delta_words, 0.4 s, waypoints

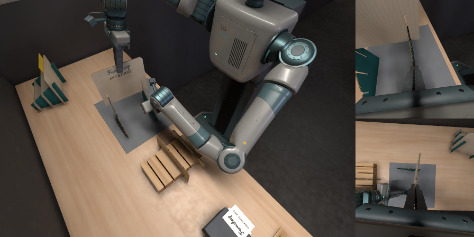R -239 479 584, -18 98 -12, -53 0 85, 3. L -133 712 566, -31 82 48, 85 0 53, 3. Base. Camera 773, 1 82 57, 100 -1 0

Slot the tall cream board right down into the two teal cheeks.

R right 1 down 43 away 1 close 3 L down 1 close 3 B500500500
